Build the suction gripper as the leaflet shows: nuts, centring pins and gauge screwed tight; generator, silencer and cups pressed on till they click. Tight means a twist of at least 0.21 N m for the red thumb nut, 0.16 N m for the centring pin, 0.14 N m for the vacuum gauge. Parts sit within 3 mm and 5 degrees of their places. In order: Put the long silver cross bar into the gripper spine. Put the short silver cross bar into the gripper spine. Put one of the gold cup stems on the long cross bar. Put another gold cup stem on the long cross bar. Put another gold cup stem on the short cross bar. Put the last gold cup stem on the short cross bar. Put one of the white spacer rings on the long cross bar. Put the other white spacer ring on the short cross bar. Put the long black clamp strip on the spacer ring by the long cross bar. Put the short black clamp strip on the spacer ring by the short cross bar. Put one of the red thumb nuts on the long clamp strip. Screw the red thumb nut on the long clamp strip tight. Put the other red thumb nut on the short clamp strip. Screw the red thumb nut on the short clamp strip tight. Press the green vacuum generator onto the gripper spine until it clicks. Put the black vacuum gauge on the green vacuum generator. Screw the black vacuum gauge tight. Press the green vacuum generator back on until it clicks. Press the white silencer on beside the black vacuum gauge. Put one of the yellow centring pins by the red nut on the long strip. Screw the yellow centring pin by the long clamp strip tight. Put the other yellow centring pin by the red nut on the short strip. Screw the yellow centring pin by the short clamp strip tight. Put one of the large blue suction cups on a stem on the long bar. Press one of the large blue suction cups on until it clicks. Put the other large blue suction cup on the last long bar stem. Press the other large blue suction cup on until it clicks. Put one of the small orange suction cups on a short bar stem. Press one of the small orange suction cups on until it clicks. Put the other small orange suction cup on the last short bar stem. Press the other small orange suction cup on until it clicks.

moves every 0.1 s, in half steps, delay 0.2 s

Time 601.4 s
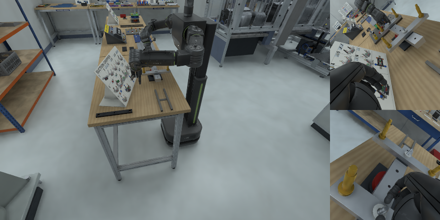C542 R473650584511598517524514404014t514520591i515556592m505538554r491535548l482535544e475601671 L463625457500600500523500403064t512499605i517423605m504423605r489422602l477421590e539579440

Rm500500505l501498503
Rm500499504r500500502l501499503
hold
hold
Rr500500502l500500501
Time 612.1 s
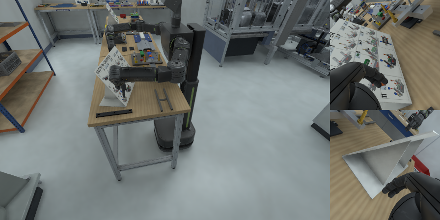C542 R392642584500600500523500403062t513503604i520577606m505578606r492534555l482533550e444598649 L439639440500600500523500403061t513497604i520424605m505422605r491467556l482467550e515593424

R467536490t500503500i500499500m500497500r500499500l500500501 L472540491t500494500m500501500r500499499l500500499
R467538490r500499500 L470542490t500499500m500502500
R467540490i500497500m500497500r500500501l500500501 L472544491
R467538490t500503500i500500499r500501500l500500499 L472542491l501500500
R466536489t500499500i500498500l500500499 L470542490500502500500e452510517
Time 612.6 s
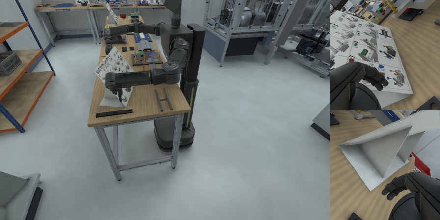C542 R385650582501600500523500403056t513506604i520575606m505575606r492533555l482533551e439601643 L433648438500600500523500403055t513494604i520426605m505426605r491466555l482467550e508597425

R467538488 L470540490
R466540489i500499500 L470540490
R467544490 L471542488
R468540489 L471540488
R470536490 L473536490
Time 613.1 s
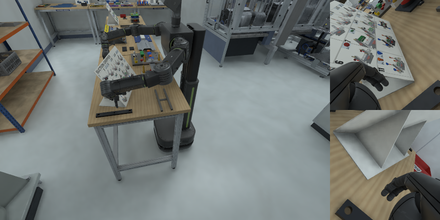C542 R377659579501600500523500403055t513506604i520573605m505574606r492534555l482533550e434604633 L426658435501600501522500402056t513495604i520427605m505426605r492466555l482467550e499600429

R473528490 L476532492
R479522494 L482526494
R486516495 L488518496
R494508498
L499502502
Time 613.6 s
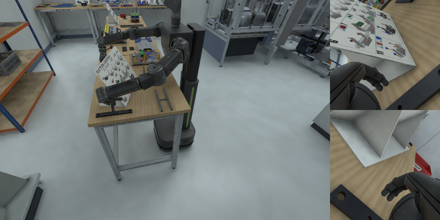C542 R371665577501600500523500403055t513506604i520573605m505574606r492534555l482533550e431608623 L421665433500600501522500402056t513495604i520427605m505426605r492466555l482467550e491604433

hold
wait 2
R503502502t500504500i500496500m500497500 L503502502t500496500i500503500m500503500
R503506502t500505500i500495500m500495500 L502508504t500495500i500505500m500505500
R505512504t500501500i500499500m500499500 L501514506t500498500i500501500m500501500
R505516504500502500500t500506500i500497500m500497499r500500499 L501518506500502500500t500492500i500503500m500503500
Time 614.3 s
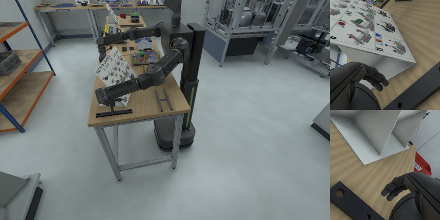C542 R370666577500600500523500403052t513507604i520572605m505572606r492534555l482533550e431608621 L420666433500600500522500402053t513493604i519428605m505428605r492466555l482467550e490604434

R504522505t500501500i500499500m500498500r500499500 L502522504t500499500
R504526505t500504500i500497500m500497500 L502526504t500492500i500505500m500504500
R505526504t500499500i500499500m500499500r500500501 L502526501t500502500i500501500m500501500
R504522501 L502524501
R504516501 L503520502
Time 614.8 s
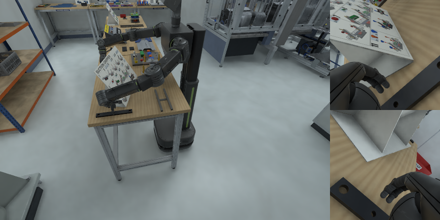C542 R370670578500600500522500402044t513511604i520568605m505568605r492533555l482533550e431611620 L420671434500600500521500402041t513487604i519433605m505432605r492466555l482467550e488607435

R504512501 L503514502
hold
hold
hold
hold
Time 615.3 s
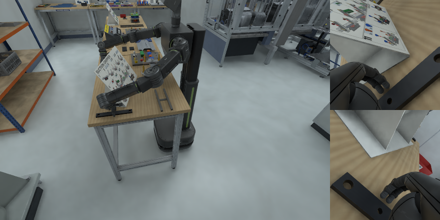C542 R370674578500600500522500402045t513510604i520568605m505568605r492534556l482533550e432612619 L420674434500600500521500402045t513490604i520432605m505432605r492466555l482467550e488609436

hold
R504498501
R506496502
hold
L505496504
hold
R503498500
hold
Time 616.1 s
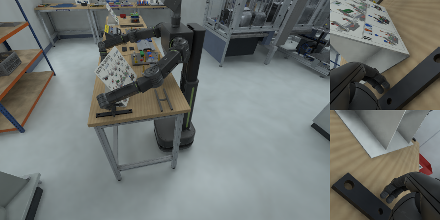C542 R371674578500600500522500402045t513510604i520568605m505568605r492534556l482533550e432612620 L420674434500600500521500402045t513490604i520432605m505432605r492466555l482467550e488609436

L502500501
hold
hold
L503500502
hold
